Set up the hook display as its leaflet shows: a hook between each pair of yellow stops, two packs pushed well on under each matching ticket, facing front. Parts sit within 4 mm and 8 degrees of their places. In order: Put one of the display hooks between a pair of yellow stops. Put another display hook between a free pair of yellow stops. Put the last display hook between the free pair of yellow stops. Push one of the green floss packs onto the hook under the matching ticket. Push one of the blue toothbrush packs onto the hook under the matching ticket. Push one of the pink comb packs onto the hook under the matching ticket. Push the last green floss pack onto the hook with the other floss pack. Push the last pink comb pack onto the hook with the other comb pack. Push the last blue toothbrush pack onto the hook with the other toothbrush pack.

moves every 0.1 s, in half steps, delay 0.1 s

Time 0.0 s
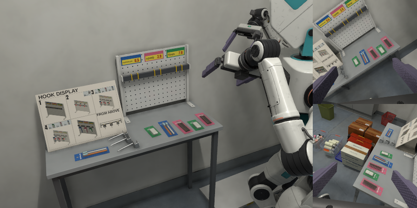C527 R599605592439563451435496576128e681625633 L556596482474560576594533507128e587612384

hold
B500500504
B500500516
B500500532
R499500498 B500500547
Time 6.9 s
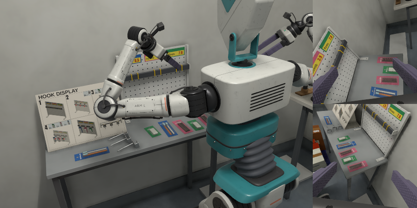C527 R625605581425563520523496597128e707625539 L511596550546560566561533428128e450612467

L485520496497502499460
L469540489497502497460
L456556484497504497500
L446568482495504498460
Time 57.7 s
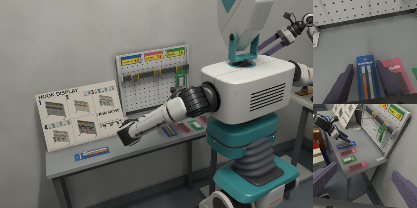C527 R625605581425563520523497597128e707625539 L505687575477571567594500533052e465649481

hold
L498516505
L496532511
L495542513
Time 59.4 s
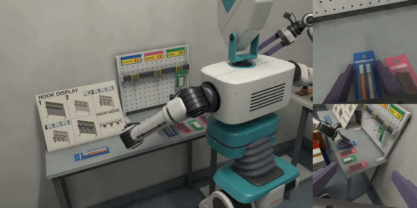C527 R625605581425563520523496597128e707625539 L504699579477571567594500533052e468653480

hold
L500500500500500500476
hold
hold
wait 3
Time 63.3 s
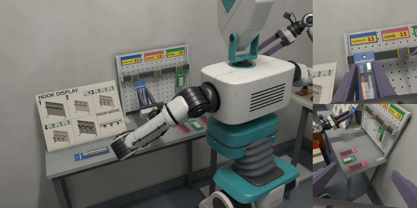C527 R625605581425563520523496597128e707625539 L474645580466463586593500537034e462650459

L491508524
L490508528503500503500
L489508531509500505500
L488506533511500504500
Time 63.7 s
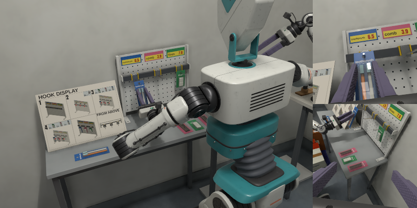C527 R625605581425563520523496597128e707625539 L473646585466461586593500537034e463651462

L486504534511500504500
L486504534511500504500
L487506532511500504500
L490506528508500503500
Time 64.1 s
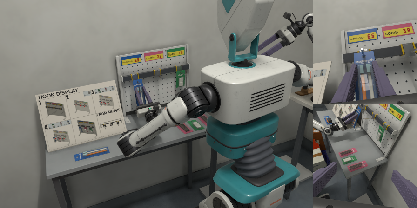C527 R625605581425563520523496597128e707625539 L470647593468453582593500536034e467655470

L492504523
L495502513502500499500
hold
hold
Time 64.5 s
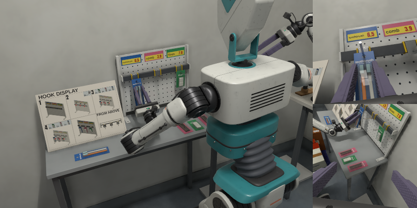C527 R625605581425563520523496597128e707625539 L468648597469449580593500536034e469657476

hold
hold
hold
L499502498
hold
hold
hold
L500502500500500500518
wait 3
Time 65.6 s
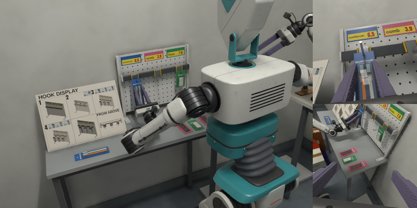C527 R625605581425563520523496597128e707625539 L468648597469448580593500536034e469657476

hold
hold
L501500493496498500500
L508502477489498496500
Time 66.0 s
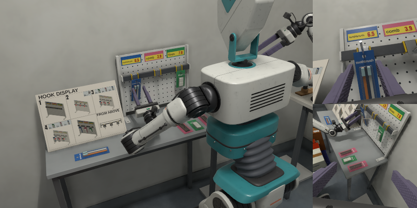C527 R625605581425563520523497597128e707625539 L468649597469449580593500536052e469657476

L518506466483500492500e481484456
L528514460476500491500
L540524466471500488500
L549530477468500487500
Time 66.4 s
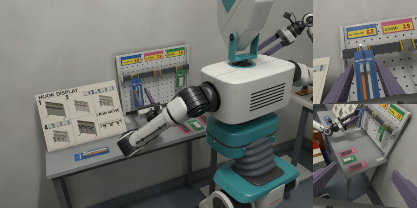C527 R625605581425563520523496597128e707625539 L472650591466461586593500537052e466654467

L553534486468498487500
L554540490468498486500
L557540491468500486500
L557540491466500486500
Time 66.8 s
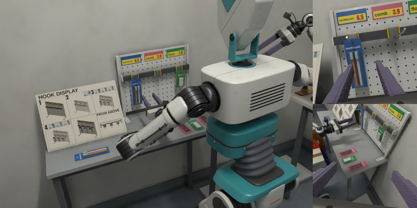C527 R625605581425563520523497597128e707625539 L483658587462487592592499538052e466655464

L556540489466498486500e509510527
L558540488468498486500e512512534
L558540488468498486500
L557540486466500486500
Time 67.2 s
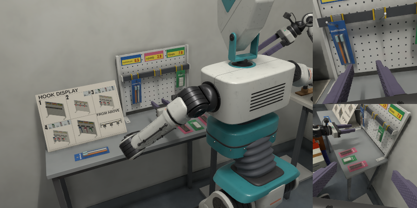C527 R625605581425563520523496597128e707625539 L497668584461517591592499539052e470659471

L557540486466500486500
L559538486468498486500
L559538486468498486500
L558538484466498486500
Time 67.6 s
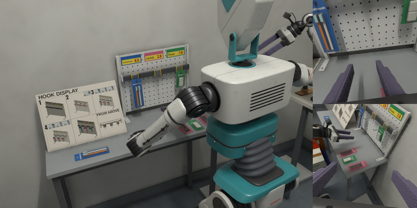C527 R625605581425563520523496597128e707625539 L509675581464540584592499540052e475662478

L556538483468498486500
L553534486470498487500
L545528487474500489500
L537522489479500492500
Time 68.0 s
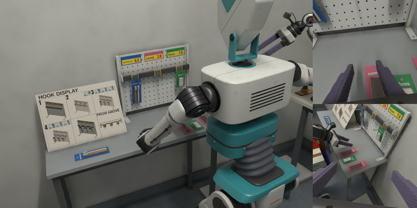C527 R625605581425563520523496597128e707625539 L521684577468563571591500541052e485666488

L523516492486500493500
L512506497
hold
hold
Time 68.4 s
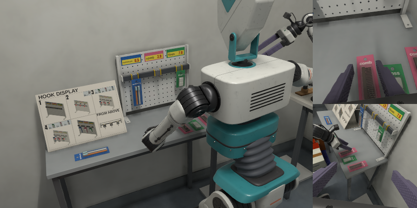C527 R625605581425563520523496597128e707625539 L527687576471571564591500541052e489667492

hold
hold
hold
hold
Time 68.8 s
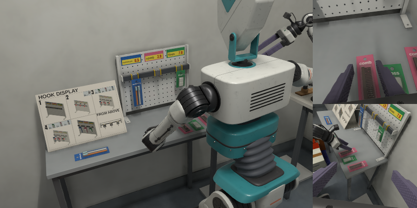C527 R625605581425563520523496597128e707625539 L527687576472571564591500541052e489667492

hold
hold
hold
hold
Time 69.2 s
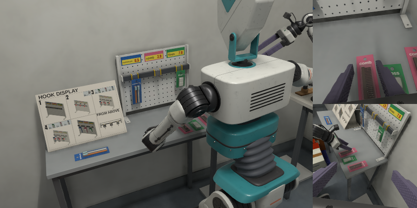C527 R625605581425563520523497597128e707625539 L527687576472571564591500541052e489667492

hold
hold
hold
hold
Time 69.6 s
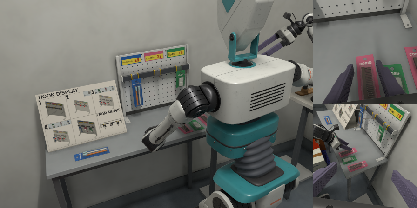C527 R625605581425563520523497597128e707625539 L527687576472571564591500541052e489667492

hold
hold
hold
hold
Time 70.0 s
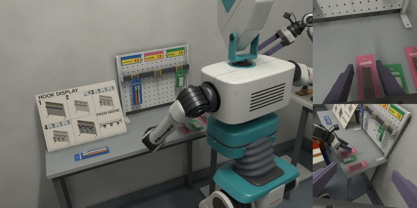C527 R625605581425563520523497597128e707625539 L527687576472571564591500541052e489667492

hold
hold
L498516505
L496534511
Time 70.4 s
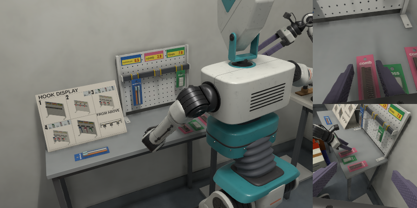C527 R625605581425563520523496597128e707625539 L527687576472571564591500541052e489667492

L492542512
L493544514
L496538511
L497528508
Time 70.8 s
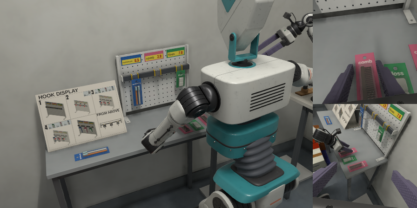C527 R625605581425563520523496597128e707625539 L525695579471571564591500541052e489668490

L497514503
hold
L500500500
hold
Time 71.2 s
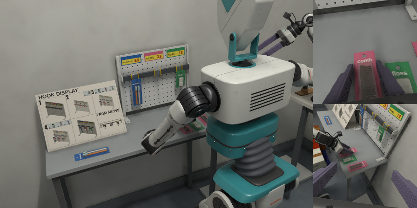C527 R625605581425563520523496597128e707625539 L525699579472571564591500541052e489668489

hold
hold
L501498502
hold
hold
hold
L500500500500500500476
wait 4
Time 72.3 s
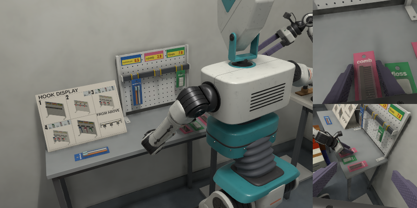C527 R625605581425563520523496597128e707625539 L525699580472571564591500541052e489668489

hold
hold
hold
L500488500501500502500
L501466502505500502500
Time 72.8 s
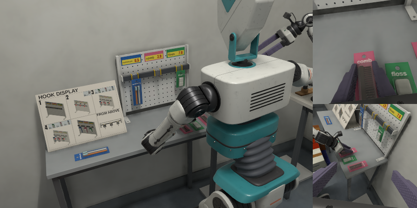C527 R625605581425563520523496597128e707625539 L525699580472571564591500541034e489668489

L497444503513500505500
L492426506522500510500
L485428506530502513500
L482442510532502514500
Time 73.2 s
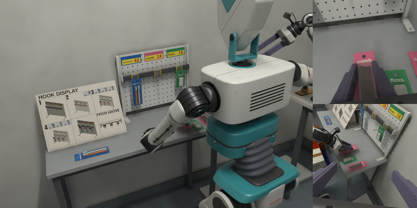C527 R625605581425563520523497597128e707625539 L524688580469564570591500541034e487667491

L482456508534502514500
L482460508534502514500
L482460508534500514500
L482460508534500514500
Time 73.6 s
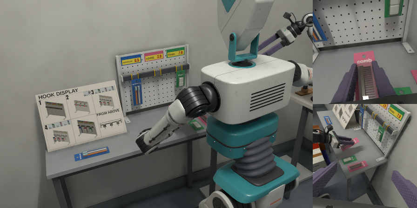C527 R625605581425563520523497597128e707625539 L520677582464541584592499539034e482665486

L483460505534502514500
L482460503534502514500
L482460503534502514500
L482460503534502514500
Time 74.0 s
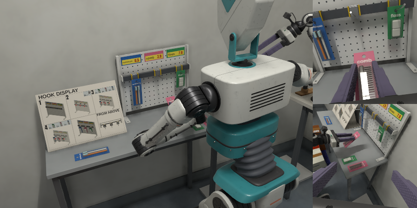C527 R625605581425563520523497597128e707625539 L516668583462514592592499538034e479664481

L482460503534500514500
L484458503532500514500
L483458507532502514500
L482458514532502513500
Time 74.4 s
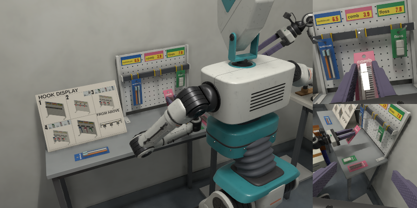C527 R625605581425563520523497597128e707625539 L512659584463486592593499537034e477663478

L486464519526502511500
L491470519519500509500
L495480513511500506500
hold
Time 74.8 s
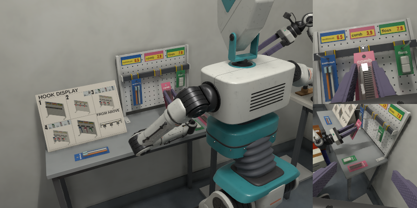C527 R625605581425563520523496597128e707625539 L509650588466464587593500536034e476662481

hold
L500500500500500500500
hold
L498492505
L494480511502500499500
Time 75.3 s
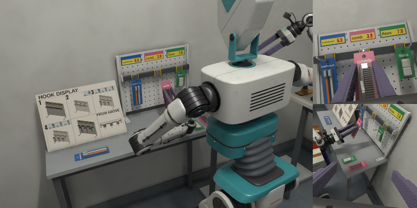C527 R625605581425563520523496597128e707625539 L509650588467463587593500536034e476662481

L494474516
L494478518
L493488518
L492500517
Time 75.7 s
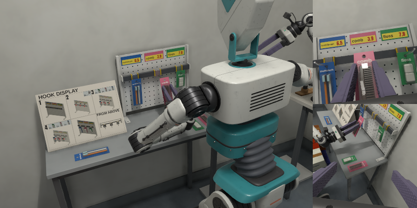C527 R625605581425563520523496597128e707625539 L508645592467463587593500536034e476661483

L494506518
L493508520
L491508524503500501500
L488506529506500504500
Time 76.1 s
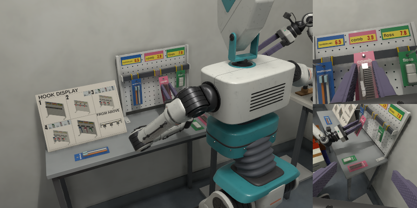C527 R625605581425563520523496597128e707625539 L506646596467462586593500536034e476660485

L488506533509500505500
L486506534511500504500
L486504534512500503500
L488504533512500503500e517494534
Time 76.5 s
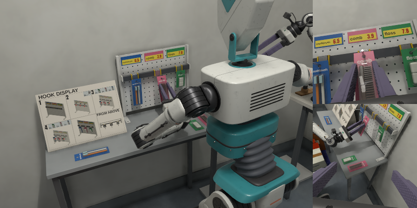C527 R625605581425563520523496597128e707625539 L503647603468456584593500536034e479660490

L489504531508500503500
L491504525505500502500
L492506517
L497502508
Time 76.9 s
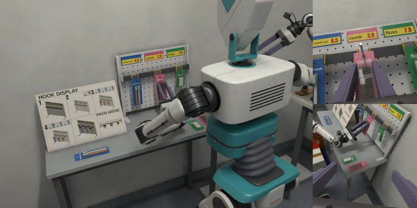C527 R625605581425563520523496597128e707625539 L501648609469449580593500536034e482660496

hold
hold
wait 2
L500502500
L500504500
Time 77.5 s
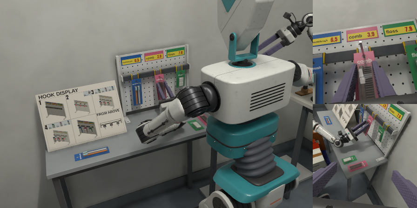C527 R625605581425563520523496597128e707625539 L501648610469449580593499536034e483659497

hold
hold
L499504498500500500518
hold
hold
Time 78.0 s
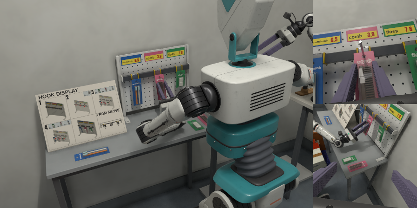C527 R625605581425563520523496597128e707625539 L501648610469448580593499536034e483660497

hold
hold
hold
L503500492496500500500
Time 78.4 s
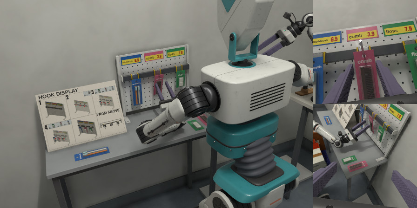C527 R625605581425563520523497597128e707625539 L501649610469448580593499536052e483660497

L510502478489500496500
L517508464482500493500
L525514457475500491500
L534522457471500488500
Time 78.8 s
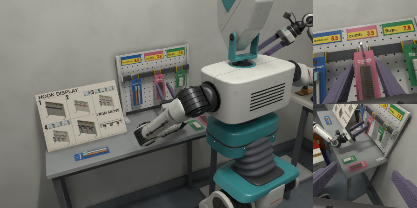C527 R625605581425563520523497597128e707625539 L503650606468456584593500536052e480660492

L539532464468500487500
L542536471468500487500e503510488
L544538475468500487500
L546540476467500488500
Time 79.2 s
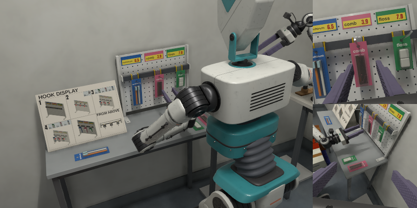C527 R625605581425563520523497597128e707625539 L511656597465480591593499536052e479663486

L544540475467500488500
L543540473467500488500
L545540472466500486500
L545540472466500486500
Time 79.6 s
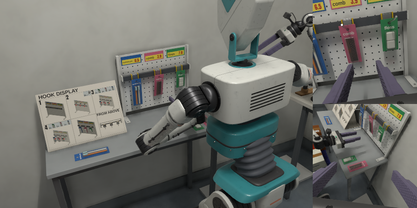C527 R625605581425563520523497597128e707625539 L521665592464507593593500536052e483666486

L546540471467502488500
L546540470467502488500
L546538470466500486500
L546538470466498486500
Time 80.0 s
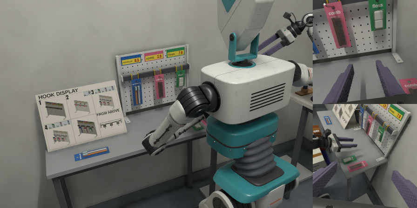C527 R625605581425563520523496597128e707625539 L531674585467534588594500535052e490669489

L547538467467500488500
L543536468467500488500
L540534472468500487500
L537530475474500489500
